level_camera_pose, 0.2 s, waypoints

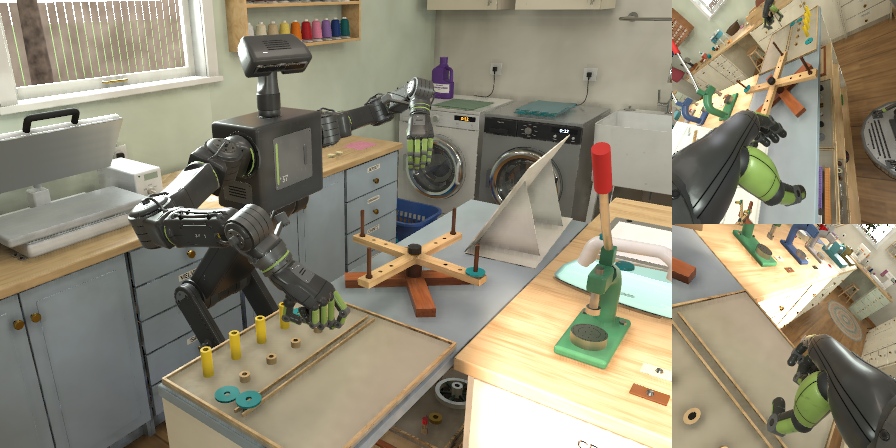R -47 556 910, 1 100 5, 96 0 -30, 30, tips 16 16 107, 16 78 108, 6 43 74, -10 40 66, -21 39 59. L 220 457 1670, -1 100 0, 12 0 99, 72, tips 15 -3 124, 21 -90 125, 4 -90 126, -12 -91 121, -28 -93 108. Base. Camera 663, -1 36 93, 100 2 0
R488639477501600505596500470030t500500500i500500500m500500500r500500500l500500500 L555614668499600500512500599072t500500500i500500500m500500500r500500500l500500500 B500500500

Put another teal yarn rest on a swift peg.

R473642466502600506596500472031t500500501r500501499l501499500 L555614668500600499513501599072t500500501i500500501 B499500500
